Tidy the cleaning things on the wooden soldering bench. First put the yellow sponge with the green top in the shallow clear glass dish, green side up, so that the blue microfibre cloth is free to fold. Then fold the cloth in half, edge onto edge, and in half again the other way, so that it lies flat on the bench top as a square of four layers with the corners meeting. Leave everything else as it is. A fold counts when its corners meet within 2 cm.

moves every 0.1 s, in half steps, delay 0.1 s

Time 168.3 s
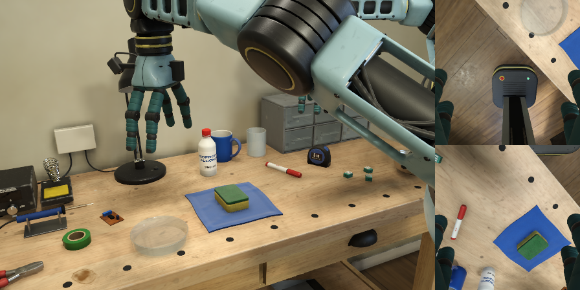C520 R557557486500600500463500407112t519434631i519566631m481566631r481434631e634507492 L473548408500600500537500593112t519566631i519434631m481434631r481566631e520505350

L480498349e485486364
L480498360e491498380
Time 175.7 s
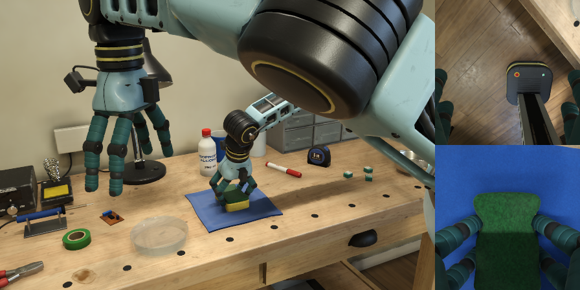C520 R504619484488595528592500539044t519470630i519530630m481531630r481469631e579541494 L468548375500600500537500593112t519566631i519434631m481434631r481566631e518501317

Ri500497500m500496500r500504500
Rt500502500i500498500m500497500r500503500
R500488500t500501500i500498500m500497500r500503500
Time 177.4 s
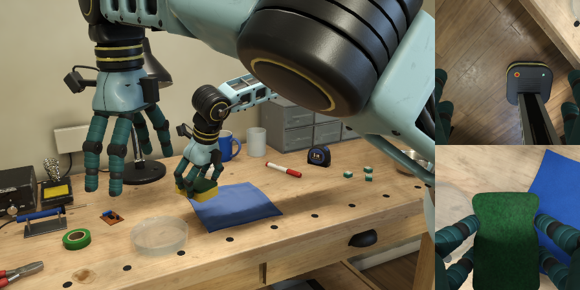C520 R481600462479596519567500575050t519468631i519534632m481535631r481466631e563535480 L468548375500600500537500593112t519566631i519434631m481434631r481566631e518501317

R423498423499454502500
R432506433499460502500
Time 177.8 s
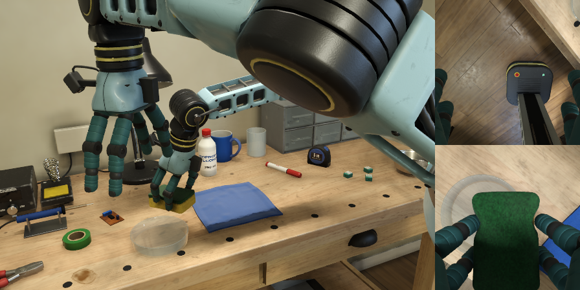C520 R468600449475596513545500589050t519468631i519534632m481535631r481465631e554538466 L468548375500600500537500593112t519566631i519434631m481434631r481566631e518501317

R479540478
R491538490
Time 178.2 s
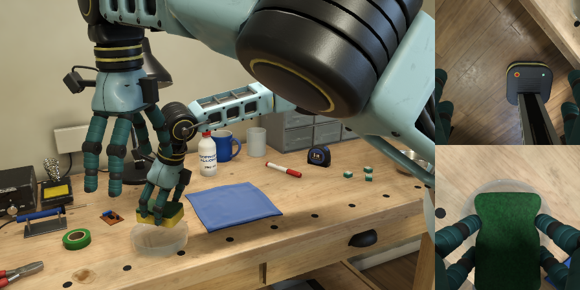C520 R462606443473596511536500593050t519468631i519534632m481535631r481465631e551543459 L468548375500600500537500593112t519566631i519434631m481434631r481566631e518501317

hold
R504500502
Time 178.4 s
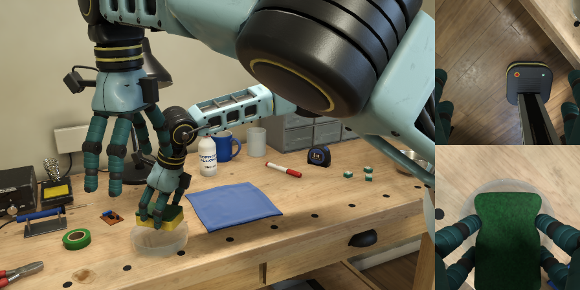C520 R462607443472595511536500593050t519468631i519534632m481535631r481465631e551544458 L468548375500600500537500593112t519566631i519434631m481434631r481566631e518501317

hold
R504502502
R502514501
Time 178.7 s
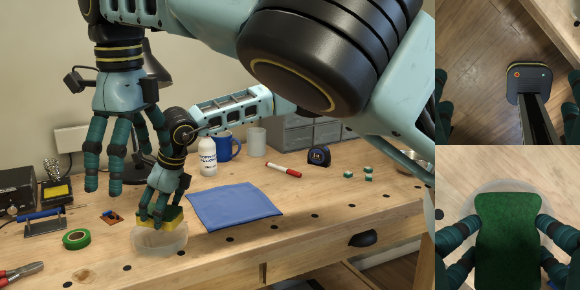C520 R462608443472595511536500593050t519468631i519534632m481535631r481465631e551544459 L468548375500600500537500593112t519566631i519434631m481434631r481566631e518501317

R501528503
R501542503500498500500
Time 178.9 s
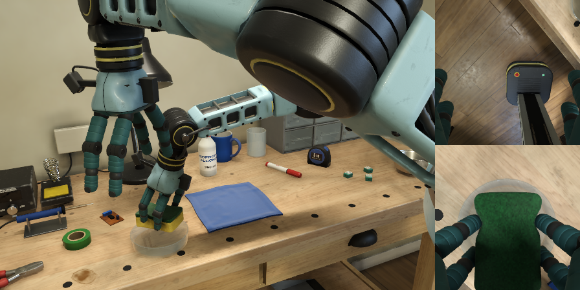C520 R462609443472595511536500593050t519468631i519534632m481535631r481465631e551544458 L468548375500600500537500593112t519566631i519434631m481434631r481566631e518501317

R500546504
R501544503
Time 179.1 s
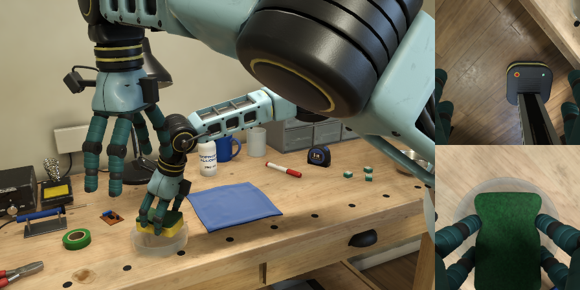C520 R462613444472596510536500593050t519468631i519534632m481535631r481465631e551546457 L468548375500600500537500593112t519566631i519434631m481434631r481566631e518501317

R501538503500500500500m500496500
R504526502t500498500i500501500m500499500r500501500
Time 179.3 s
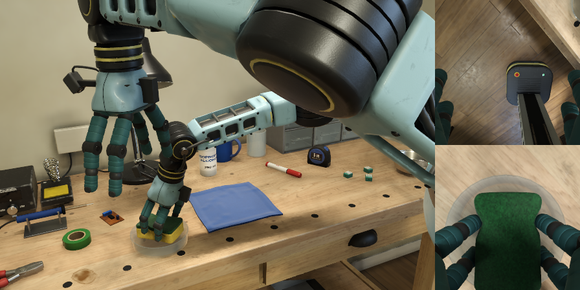C520 R461617444472596510536500593050t519468631i519534632m481535631r481465631e550548456 L468548375500600500537500593112t519566631i519434631m481434631r481566631e518501317

Rt500492500i500506500m500506500r500494500
Rt500488500i500510500m500510500r500490500
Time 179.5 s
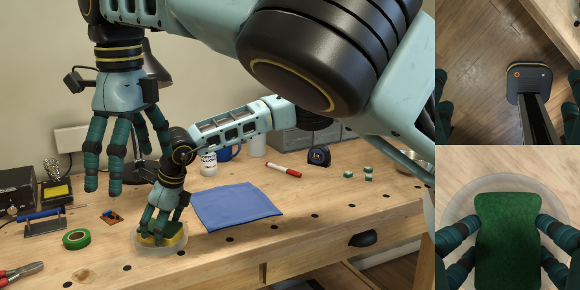C520 R461619444473596510536500593053t519466631i519535632m481535631r481465631e550550455 L468548375500600500537500593112t519566631i519434631m481434631r481566631e518501317

Rt500489500i500510500m500509500r500491500
Rm500507500r500493500
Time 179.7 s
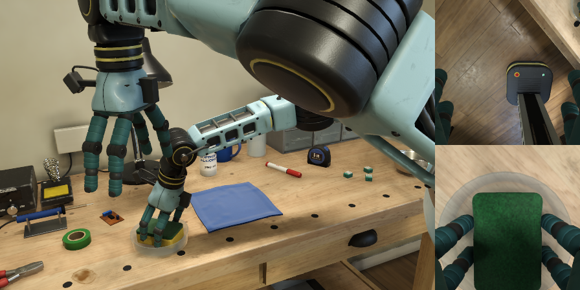C520 R461619444472596510536500593065t519459631i519540632m481541631r481459631e550550455 L468548375500600500537500593112t519566631i519434631m481434631r481566631e518501317

Rt500498500i500503500m500503500r500497500
hold
hold
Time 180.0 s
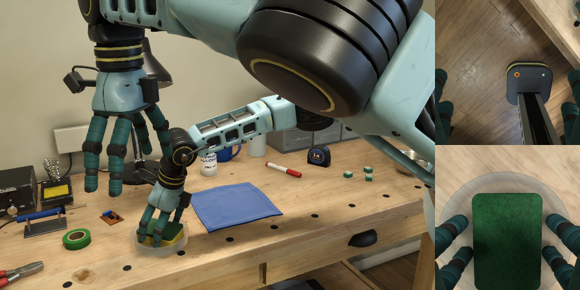C520 R461619444472596510536500593074t519455631i519545632m481545631r481455631e550550455 L468548375500600500537500593112t519566631i519434631m481434631r481566631e518501317

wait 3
R506498502
hold
hold
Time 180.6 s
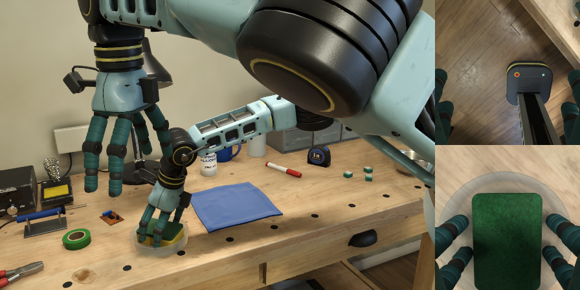C520 R461619444472596510536500593074t519455631i519545632m481545631r481455631e550550455 L468548375500600500537500593112t519566631i519434631m481434631r481566631e518501317

hold
R504476502
R506450502
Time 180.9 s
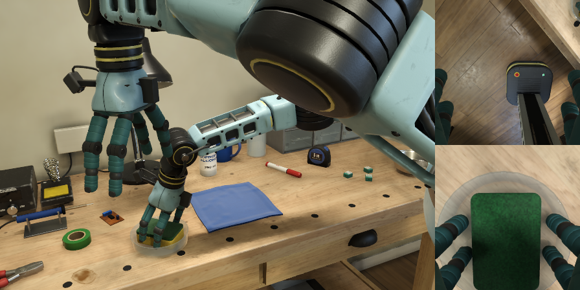C520 R462619444472596510536500593074t519455631i519545632m481545631r481455631e550550455 L468548375500600500537500593112t519566631i519434631m481434631r481566631e518501317

R510414508
R522396520501498498500t500506500i500496500m500495500r500505500
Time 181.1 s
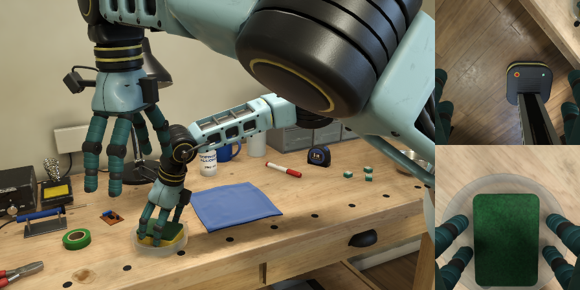C520 R462616444472596510536500593074t519455631i519545632m481545631r481455631e550548457 L468548375500600500537500593112t519566631i519434631m481434631r481566631e518501317

R549408550499484493500t500512500i500490500m500489500r500511500
R577436581497468486500t500512500r500511500
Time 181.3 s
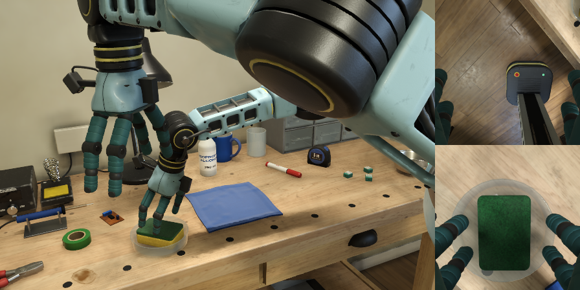C520 R462608445472595511536500593073t519456631i519545632m481545631r481455631e551544460 L468548375500600500537500593112t519566631i519434631m481434631r481566631e518501317

R599470607495456481500t500512500i500490500m500489500r500511500
R608492620496454479500t500505500i500489500m500489500r500511500
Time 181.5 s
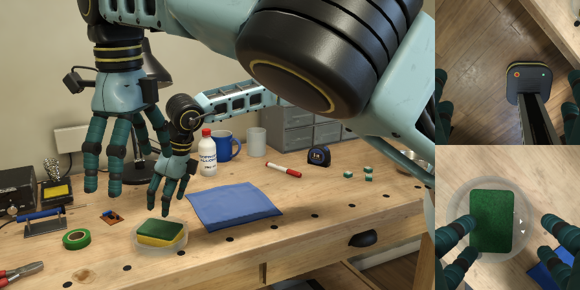C520 R468601451474596508529499596058t519465631i519538632m481538632r481462632e555540469 L468548375500600500537500593112t519566631i519434631m481434631r481566631e518501317

R612504626494452478500t500505500i500495500m500495500r500505500
R610508627495452476500t500503500i500494500m500495500r500505500
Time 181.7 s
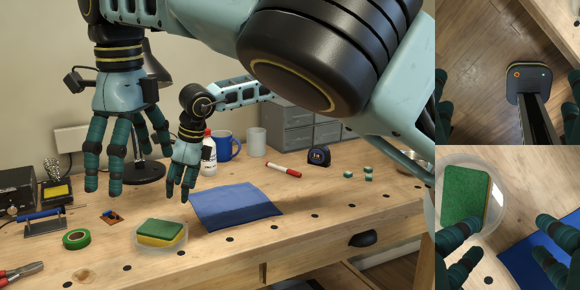C520 R476600461479598504515499599048t519470631i519534632m481533632r481468632e562539479 L468548375500600500537500593112t519566631i519434631m481434631r481566631e518501317

R596508635496450477500t500504500i500496499m500496499r500504499
R578510642496450477500t500507499i500490498m500490498r500510498
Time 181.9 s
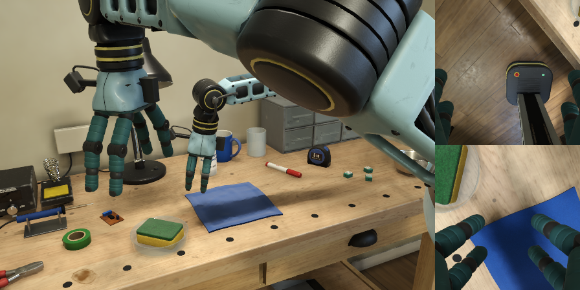C520 R485601472484599500501500600043t519471631i519531632m481530632r481470632e569539487 L468548375500600500537500593112t519566631i519434631m481434631r481566631e518501317

R554510648496452477500t500501500i500498500m500498500r500501500
R535514642496454479500t500499500r500499500
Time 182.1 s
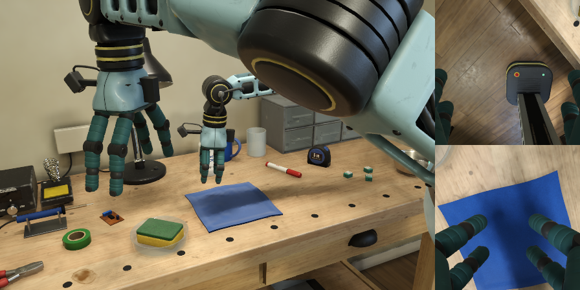C520 R492601483490600498487501599037t519474631i519527631m481526631r481474631e574540491 L468548375500600500537500593112t519566631i519434631m481434631r481566631e518501317

R521526608498466484500i500503500
R513538568499478491500m500502500
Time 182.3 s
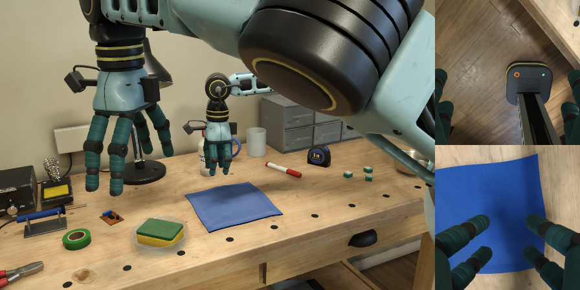C520 R496602496497600495473504596035t519475631i519525631m481525631r481475631e573541490 L468548375500600500537500593112t519566631i519434631m481434631r481566631e518501317

R509534532
hold
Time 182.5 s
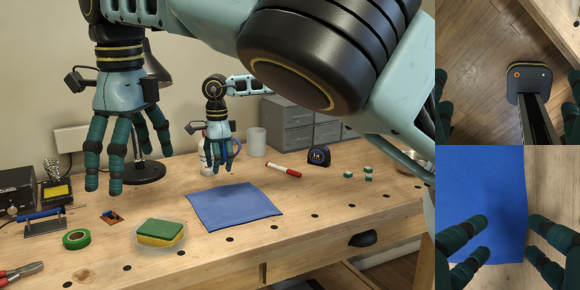C520 R497605503501600494466506594037t519473631i519527631m481526631r481473631e571543488 L468548375500600500537500593112t519566631i519434631m481434631r481566631e518501317

L503498497
hold
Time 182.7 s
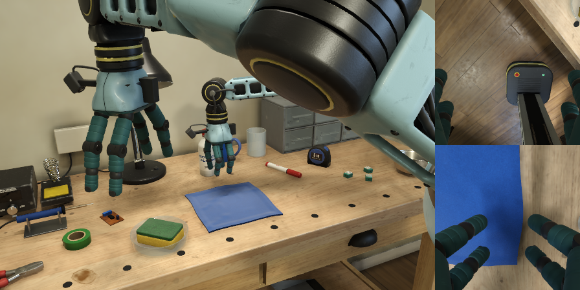C520 R497608505502600494464506593038t519473631i519527631m481527631r481473631e570545487 L468548375500600500537500593112t519566631i519434631m481434631r481566631e518501317

R503500499
hold
R502510501
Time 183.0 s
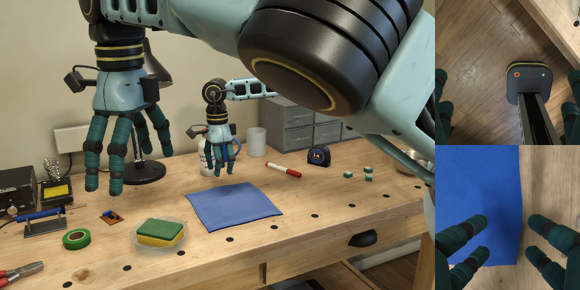C520 R497608505502600495464506593038t519473631i519527631m481527631r481473631e570545487 L468548375500600500537500593112t519566631i519434631m481434631r481566631e518501317

R497530501501500498500
R497548501
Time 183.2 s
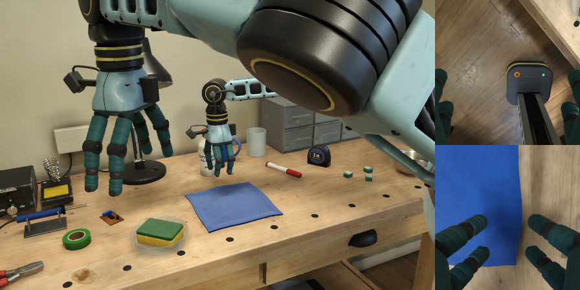C520 R497608505502600495464505593038t519473631i519527631m481527631r481473631e570545487 L468548375500600500537500593112t519566631i519434631m481434631r481566631e518501317

R497558501
R498558499
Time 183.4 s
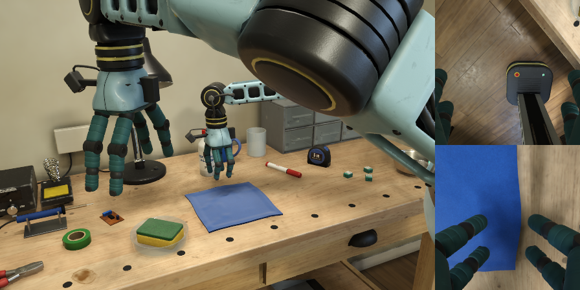C520 R496612505503600495464506593038t519473631i519527631m481527631r481473631e568547485 L468548375500600500537500593112t519566631i519434631m481434631r481566631e518501317

R500554500
R503540499
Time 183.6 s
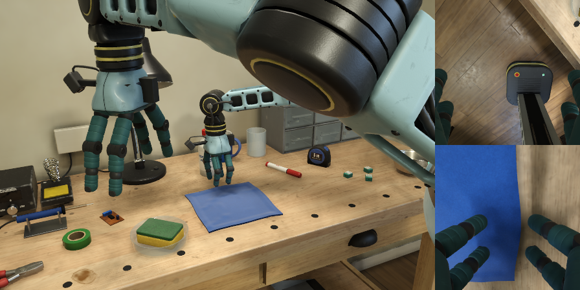C520 R496617506503600495464506593038t519473631i519527631m481527631r481473631e566550483 L468548375500600500537500593112t519566631i519434631m481434631r481566631e518501317

hold
R503508497
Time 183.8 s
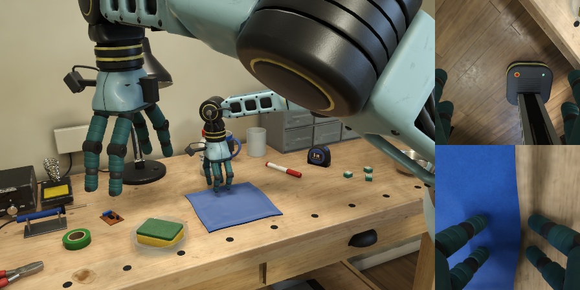C520 R496622506503600495464506593038t519473631i519527631m481527631r481473631e565552481 L468548375500600500537500593112t519566631i519434631m481434631r481566631e518501317

R503500497
hold
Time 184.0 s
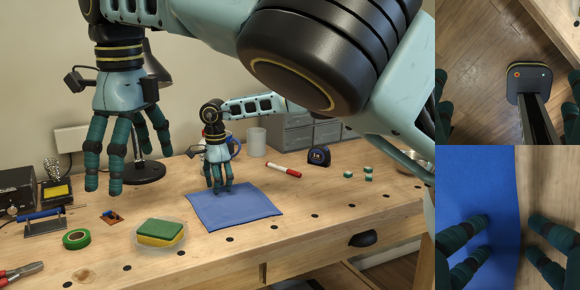C520 R496623506503600495464506593038t519473631i519527631m481527631r481473631e565552481 L468548375500600500537500593112t519566631i519434631m481434631r481566631e518501317

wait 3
R504498495
hold
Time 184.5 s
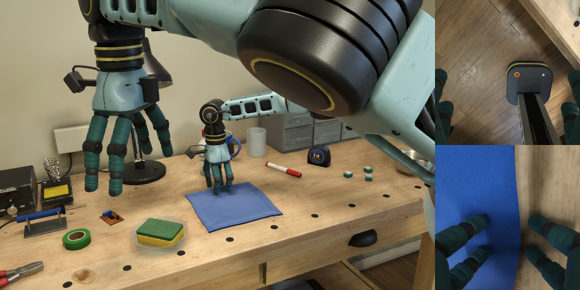C520 R496623506503600495464506593038t519473631i519527631m481527631r481473631e565552481 L468548375500600500537500593112t519566631i519434631m481434631r481566631e518501317

hold
R503498497
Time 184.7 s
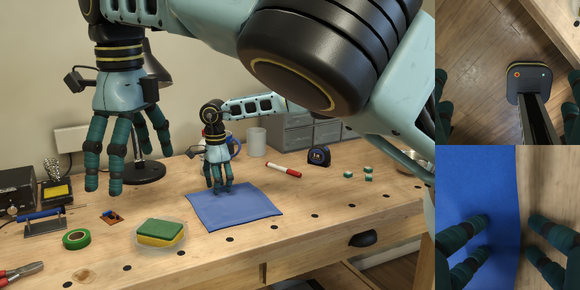C520 R496623505503600495464506593038t519473631i519527631m481527631r481473631e565552481 L468548375500600500537500593112t519566631i519434631m481434631r481566631e518501317

Rt500499500
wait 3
R503500497
R503502497
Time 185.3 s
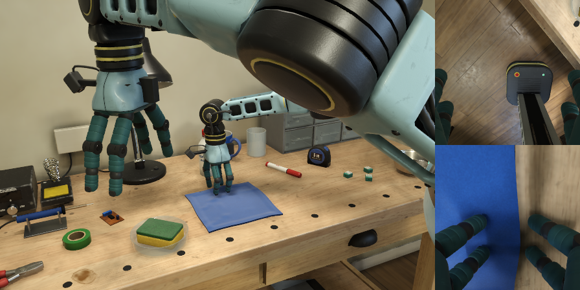C520 R496623505503600495464506593039t519472631i519527631m481527631r481473631e565552481 L468548375500600500537500593112t519566631i519434631m481434631r481566631e518501317

Rt500501500
R503502497
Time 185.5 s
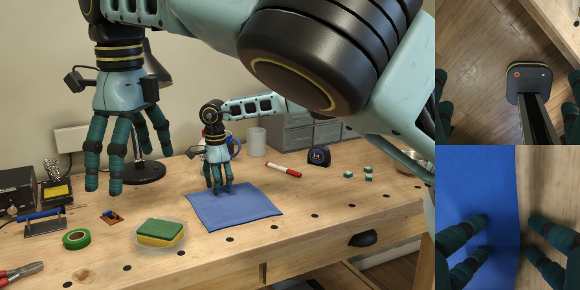C520 R495623505503600495464506593039t519472631i519527631m481527631r481473631e565553481 L468548375500600500537500593112t519566631i519434631m481434631r481566631e518501317

hold
hold
R503504497
